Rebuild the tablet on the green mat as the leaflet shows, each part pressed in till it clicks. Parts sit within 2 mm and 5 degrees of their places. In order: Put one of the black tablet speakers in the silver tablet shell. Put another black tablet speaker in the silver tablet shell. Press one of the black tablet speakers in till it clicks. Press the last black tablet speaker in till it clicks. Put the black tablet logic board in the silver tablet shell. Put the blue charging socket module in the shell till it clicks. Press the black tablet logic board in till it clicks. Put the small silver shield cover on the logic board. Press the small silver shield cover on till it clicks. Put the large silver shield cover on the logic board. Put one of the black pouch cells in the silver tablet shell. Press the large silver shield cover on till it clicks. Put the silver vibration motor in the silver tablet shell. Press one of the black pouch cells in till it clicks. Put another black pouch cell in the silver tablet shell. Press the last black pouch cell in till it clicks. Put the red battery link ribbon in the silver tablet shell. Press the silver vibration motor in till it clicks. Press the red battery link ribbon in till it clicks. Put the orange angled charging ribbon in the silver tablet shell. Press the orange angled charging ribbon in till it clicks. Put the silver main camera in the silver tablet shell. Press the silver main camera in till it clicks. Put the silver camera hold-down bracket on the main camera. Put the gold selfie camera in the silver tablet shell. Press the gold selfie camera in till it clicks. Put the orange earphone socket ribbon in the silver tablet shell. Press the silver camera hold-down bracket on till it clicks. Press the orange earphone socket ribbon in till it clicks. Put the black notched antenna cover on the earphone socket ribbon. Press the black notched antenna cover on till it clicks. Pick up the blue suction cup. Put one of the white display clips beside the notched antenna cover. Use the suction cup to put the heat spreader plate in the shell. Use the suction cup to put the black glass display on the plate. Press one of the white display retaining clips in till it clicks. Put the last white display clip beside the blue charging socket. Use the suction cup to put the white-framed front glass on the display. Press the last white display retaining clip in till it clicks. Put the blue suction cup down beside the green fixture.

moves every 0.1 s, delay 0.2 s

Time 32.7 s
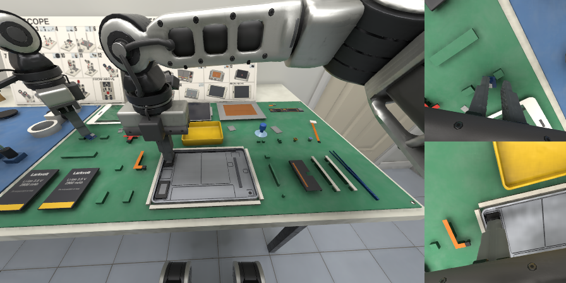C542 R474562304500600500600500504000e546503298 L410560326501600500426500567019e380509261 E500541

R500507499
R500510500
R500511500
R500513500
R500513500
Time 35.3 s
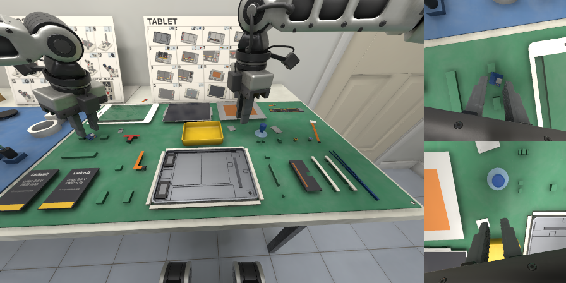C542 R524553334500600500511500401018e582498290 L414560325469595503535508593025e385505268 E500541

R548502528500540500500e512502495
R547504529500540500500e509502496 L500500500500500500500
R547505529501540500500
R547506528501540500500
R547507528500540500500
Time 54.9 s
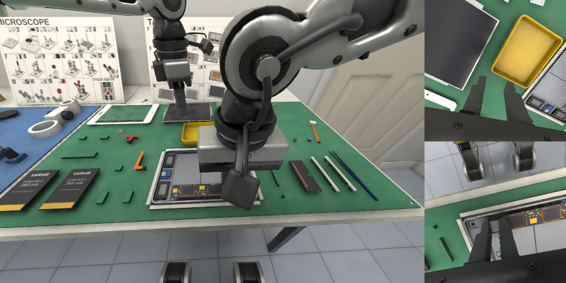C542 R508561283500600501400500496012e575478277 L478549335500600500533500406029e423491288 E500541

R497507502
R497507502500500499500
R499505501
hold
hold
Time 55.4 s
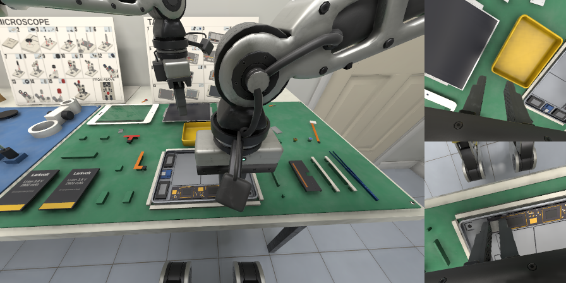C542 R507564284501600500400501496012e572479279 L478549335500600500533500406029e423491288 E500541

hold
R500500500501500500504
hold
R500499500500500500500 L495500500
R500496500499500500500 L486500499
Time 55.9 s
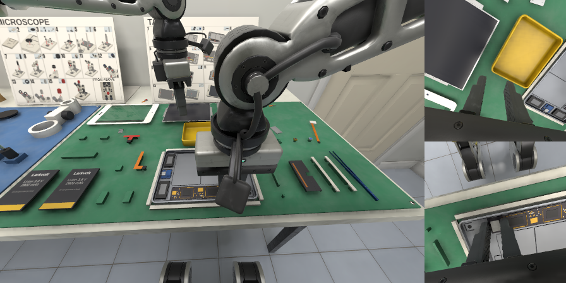C542 R507564284501600501400501496016e572479279 L478549335500600500533500406029e423491288 E500541

R492494500 L478500499
R480496499499500500500 L476500499
R472500498 L481500499
R469501498
R476500498500500501500
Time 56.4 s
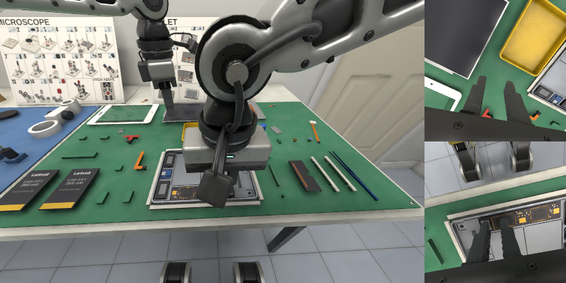C542 R500562284501600500400501496016e566479280 L469549334501600500533500406029e415492286 E500541

R488500499
L500500500
hold
hold
R501505501
R501510501
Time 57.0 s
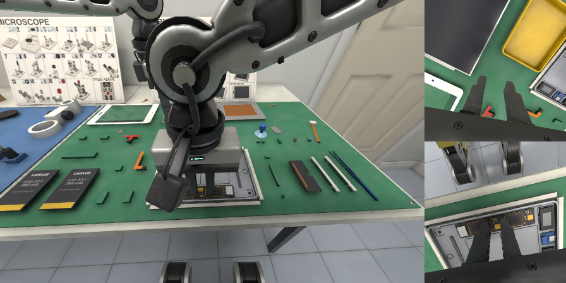C542 R494562283500600500400500496016e560479281 L468549334500600500533500406029e415492286 E500541

R501512500
R501512500e495500500
R501512500e494501500
hold
R501507500
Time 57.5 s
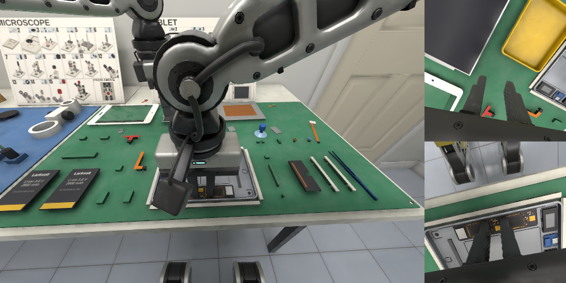C542 R494565284499600500400499496016e560479282 L468549334500600500533500406029e414492286 E500541

R501503500
R501502500
hold
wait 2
R500495500
R502488501500499500500
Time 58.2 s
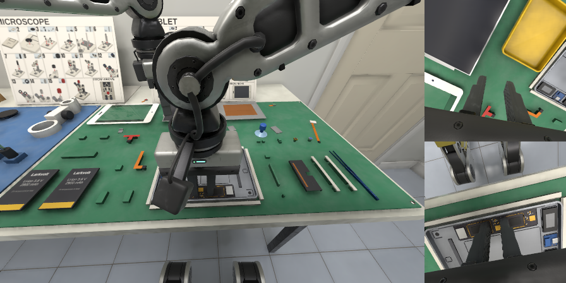C542 R494564283499600500400499496016e560479281 L468548334500600500533500406029e415492286 E500541

R507485506500495500500
R515488511500489500522
R526492518500481500500
R535495525500475500500
R542494530500470499500
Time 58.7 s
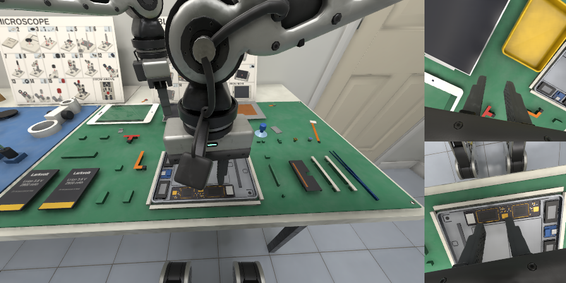C542 R501558288499600500402499480038e569480281 L468549334500600500533500406029e415492286 E500541

R544492532500468499500
R545491532500467500500
R545491533500466500500e537520492 L501500500
R546492533501466499500e531518491 L508501501
R545492533501466499500e527518492 L517501501
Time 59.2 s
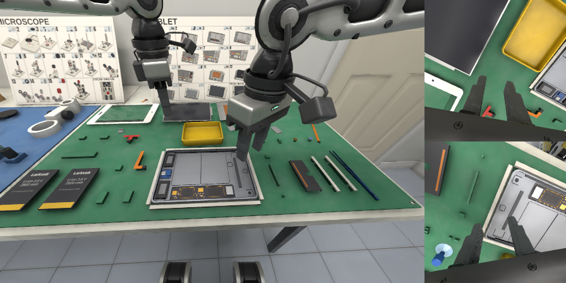C542 R524554305499600499429499429038e591492280 L468548334500600500533500406029e415492286 E500541

R545493533500466500500e524518493 L530503501e524496508
R545493533500466500500e520516493 L538504502e532498511
R546494533501466499500e516514494 L544507502e537501512
R545494533501466499500e512513496 L547509502
R544495532500467500500e508511498 L548511502
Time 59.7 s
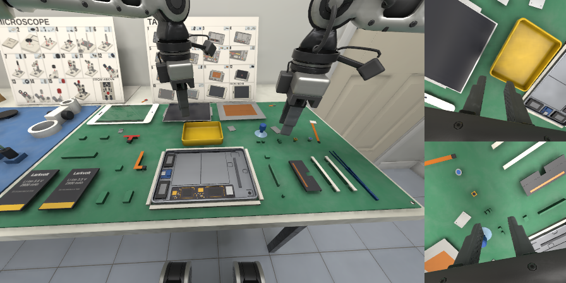C542 R548551322500600500483500401038e604501276 L484550335500600500533500406029e428492290 E500541

R541496530500470500500 L547513503
R532497523501476499500 L545512503
R521498515501483499500 L542510502500500500500
R510499508501491500500 L532512501
R503500503500497500500 L520515501e519508502
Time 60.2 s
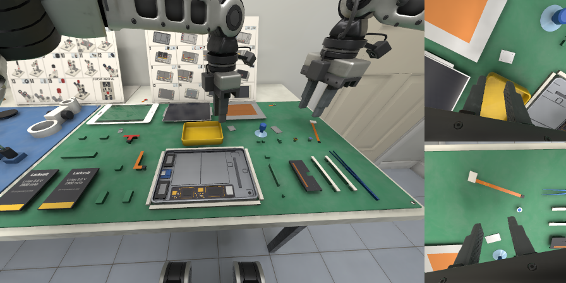C542 R567548335500600500531500405038e606506276 L509556336500600500533500406029e450497295 E500541

L508510501
hold
hold
L500500500
L500501500
L500507500500501500500
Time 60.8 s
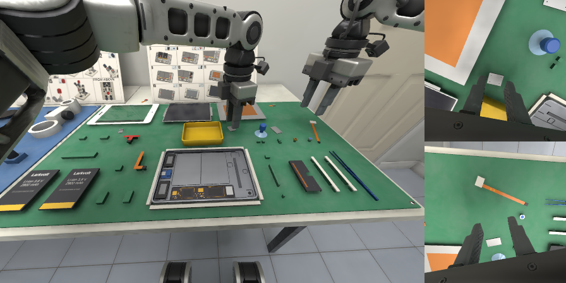C542 R568549336500600500533500406038e606506276 L514560337500600500533500406029e455500296 E500541

L500513500500502500500
L500512500
L500508500
hold
hold
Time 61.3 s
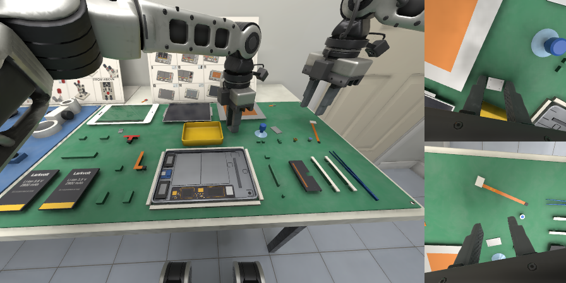C542 R568549336500600500533500406038e606506276 L514565337500600500531500405029e454502297 E500541

hold
L500502500
L500502500500500500493
hold
hold
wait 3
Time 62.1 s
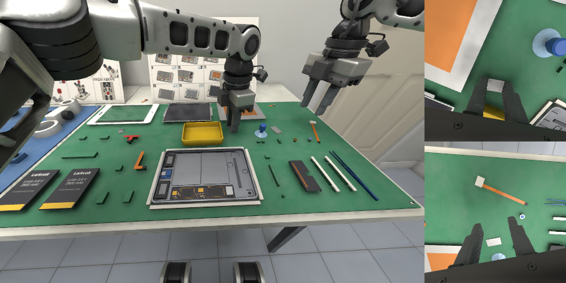C542 R568549336500600500533500406038e606506276 L514565337500600500531500405024e454502297 E500541

L500493500
L499484499
L497480494501496500500
L494484488501491500500e490482492
L488489477500483500500e481478490
L483493466499476500500e473475487
L478497458499471499500e469473484
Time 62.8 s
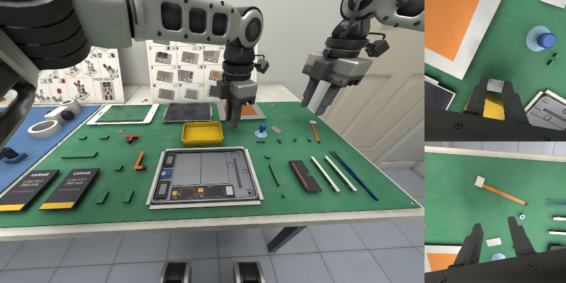C542 R568549336500600500533500406038e606506276 L513558334500600501537501407024e452497295 E500541

L477499454500468500500e470472480
L476500453500467500500e473473477
L476501453499467500500e476474474
L476503453499468500500e479476472
L477506453499468500500
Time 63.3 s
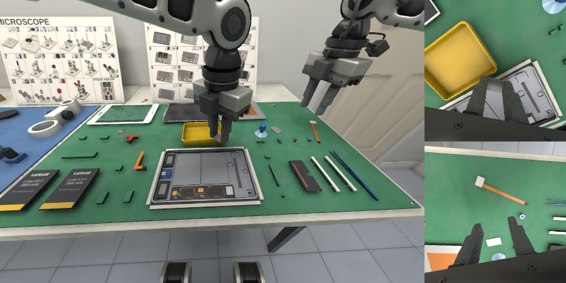C542 R568549336500600500533500406038e606506276 L500557310500600501582500443024e435480282 E500541

L478507455499469500500e479487479
L479508459499471500500e481490482
L484508469500477500500e486495489
L490508479500485500500e490501497
L495506490499493500500
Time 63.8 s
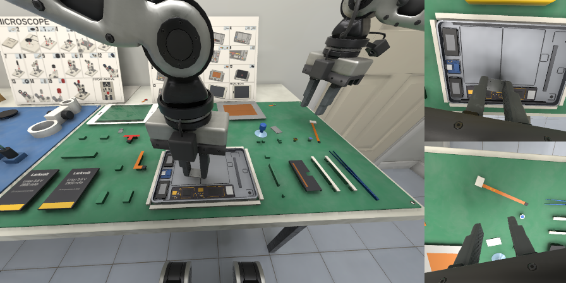C542 R568549336500600500533500406038e606506276 L489560287500600501600500495024e425473271 E500541

hold
hold
hold
L500502500
L500504500
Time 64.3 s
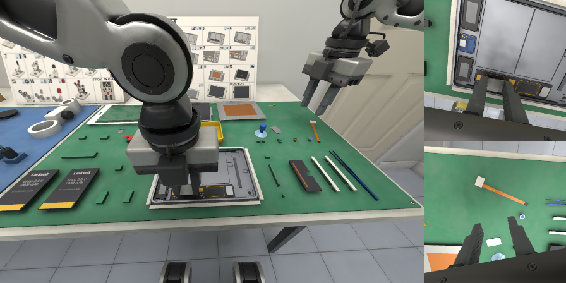C542 R568549336500600500533500406038e606506276 L487562283500600500600500504024e424473272 E500541

L500505500
L500504500
hold
L499501500
hold
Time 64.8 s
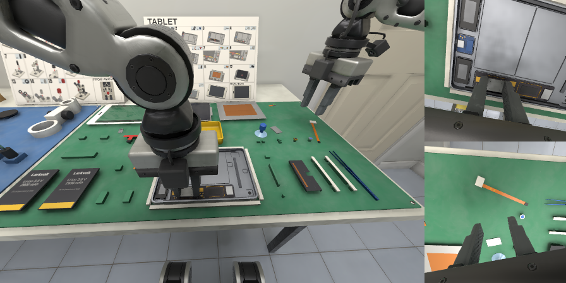C542 R568549336500600500533500406038e606506276 L487564283500600500600500504024e425474272 E500541

hold
L500500500500500500504
hold
hold
L500496500
L500493500
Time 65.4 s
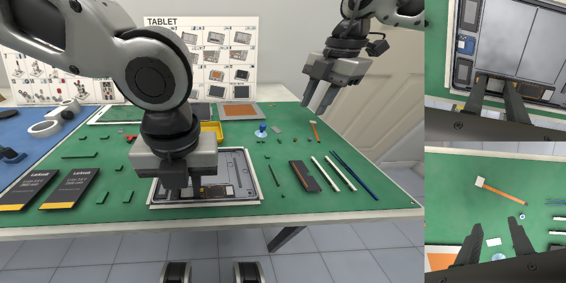C542 R568549336500600500533500406038e606506276 L487564283500600500600500504028e424474272 E500541

hold
L500498500
hold
hold
L501500500500500500485
hold
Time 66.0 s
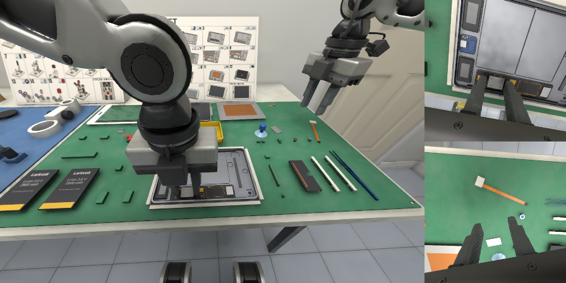C542 R568549336500600500533500406038e606506276 L487562283500600500600500504028e424474272 E500541

hold
hold
R499500500 L500501500
R490504500 L500504500
R479510500 L500508500
R466519499 L500511500
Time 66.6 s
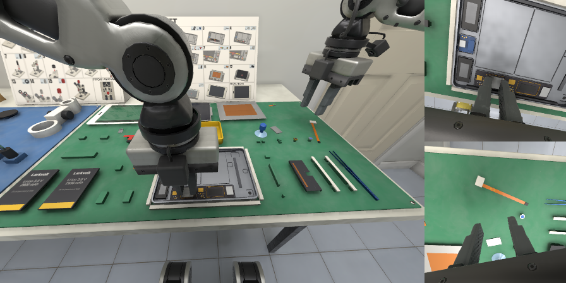C542 R566549336500600500533500406038e606506277 L487563283500600500600500504013e424474272 E500541

R459524498 L499513500
R463523498 L499513500
R474516499
R487508500 L499508500
R496503500 L499504500
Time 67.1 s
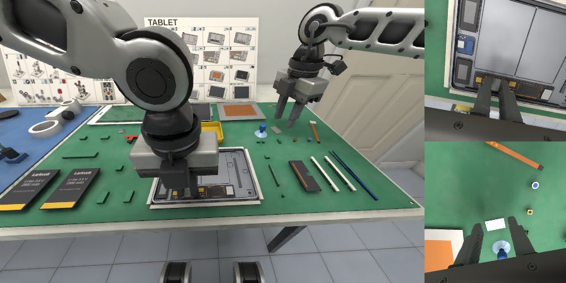C542 R549559335500600500533500406038e599508284 L487564283500600501600500504013e424474273 E500541

L500503500
hold
hold
hold
R501507500e501499499 L500495500
R501514500500501500500 L499488500
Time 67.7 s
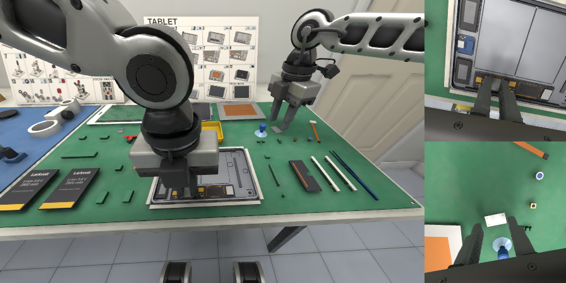C542 R548560335500600500533500406038e599508284 L487564283500600500600500504013e424474273 E500541

R500514500 L492487500
R500509500 L482490501500500500540e479500488
R500504500 L468495501500500500540e464509489
L456498500500500500540e450520489
L448500501500499500521e443526484
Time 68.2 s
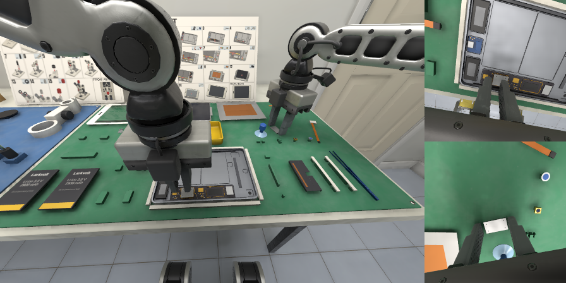C542 R548565335500600500532500405038e599509284 L483559283500600500600500504013e419474270 E500541

L445499501e441535479
L444499501e443542474
L443499501e447550471
L443499501
L443500501
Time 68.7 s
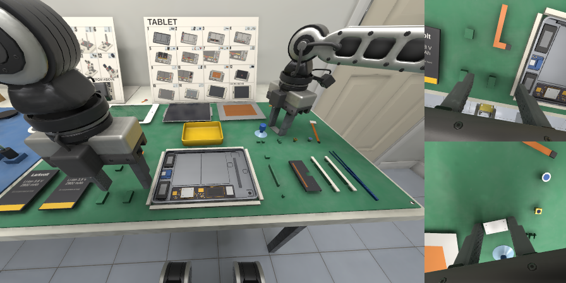C542 R548565335500600500532500405038e599509284 L454558284501600500600499505063e384496256 E500541

L443500501e472555465
L443501501
L444502501
L448502501
L460501501
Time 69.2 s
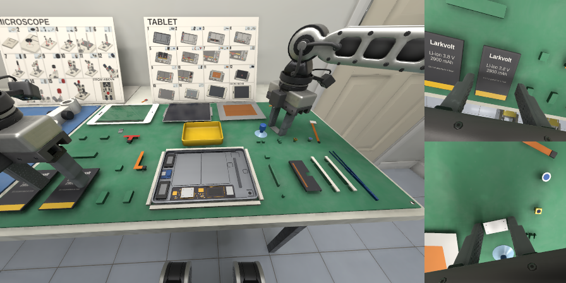C542 R548565335500600500532500405038e599509284 L424559284501600500600499505063e370524237 E500541

L472501500
L485500500
L495500501500499501500
hold
L500500500
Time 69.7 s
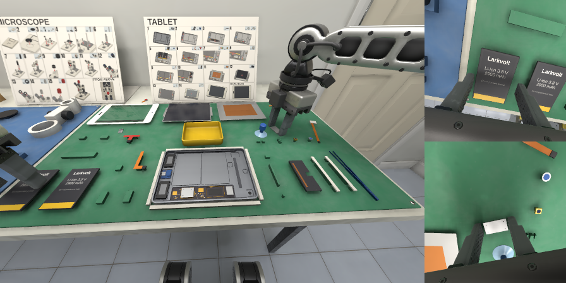C542 R548565335500600500532500405038e599509284 L409559284501600500600499505063e369533231 E500541

R500500500500500500493
hold
hold
hold
L500501500
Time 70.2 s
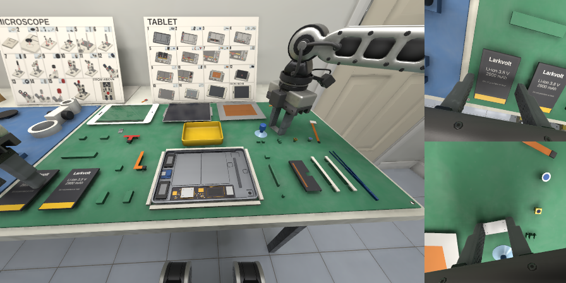C542 R548565335500600500532500405033e599509284 L409559284500600500600500506063e369533231 E500541

L500505501500501500500
L500510502
L500510502
L500507501500500501500
hold
L500501500500500500500
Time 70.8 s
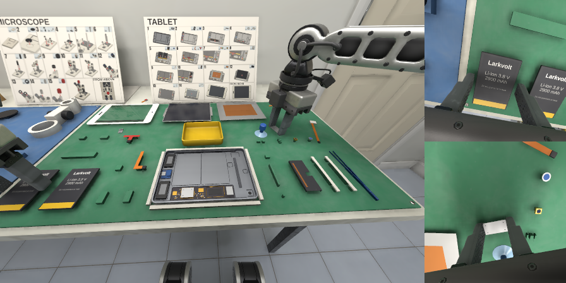C542 R548565335500600500532500405033e599509284 L409563285500600500600500505063e369534231 E500541

hold
hold
R500492500 L500501500
R500485500 L500501500500500499491
R500482501 L500501499
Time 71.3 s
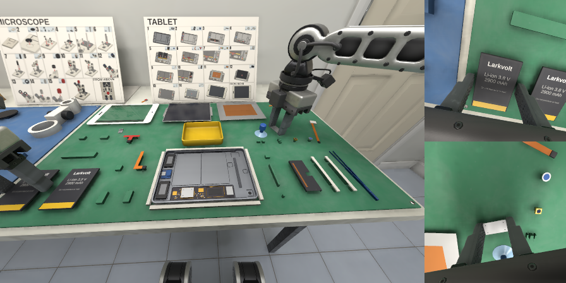C542 R548565335500600500532500405033e599509284 L409563285500600500600500505063e369534230 E500541

R499484500500499500500
R495485494500496500500
R488485487500491500500 L500500500500500500496
R478488477500483500500
R469493467500476500500
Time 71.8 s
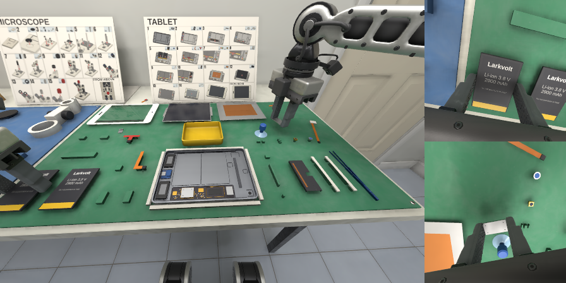C542 R547556333500600500536500407033e598505283 L409563285501600500600499505057e369535230 E500541

R463498460500472500500e492492502
R460501457500469500500e488491504
R459503455500468500500
R459504455499468500500
R459506455499468500500
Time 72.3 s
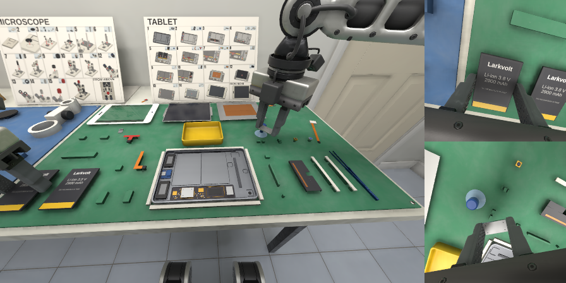C542 R529554314500600501575500434033e593501285 L409563285501600500600499505057e369534230 E500541

R459509456499468500500
R460512457499469500500e466496515
R463513461499472500500
R472512470500478501500
R482511480500486501500
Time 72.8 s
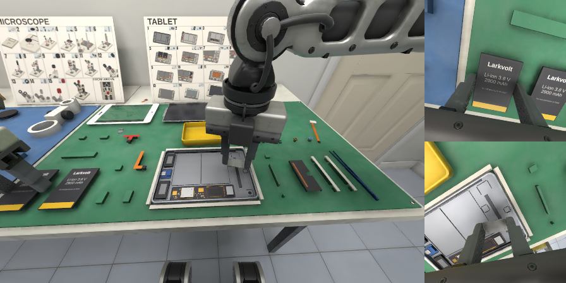C542 R507558291501600500599499486033e577499293 L409563285500600500600500505057e369534230 E500541

R491507490500493501500
hold
hold
hold
hold
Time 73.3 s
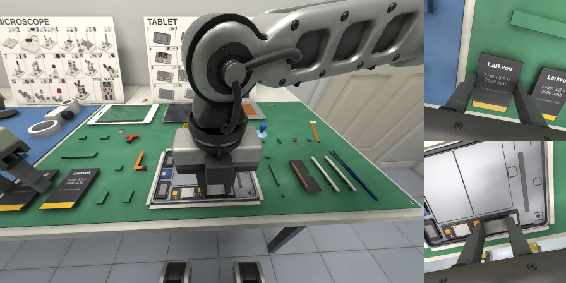C542 R501562283500600501600500505033e571500295 L409563285501600500600499505057e369535230 E500541

R500501501499501500500
R499503501
R500504501
R500504500
hold
hold
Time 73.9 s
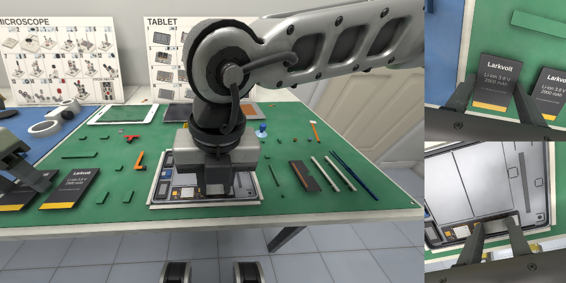C542 R500563284500600500600500504033e571501295 L409563285501600500600499505057e369535230 E500541

hold
R500500500500500500504
hold
R500498500
R500496500
R500495500
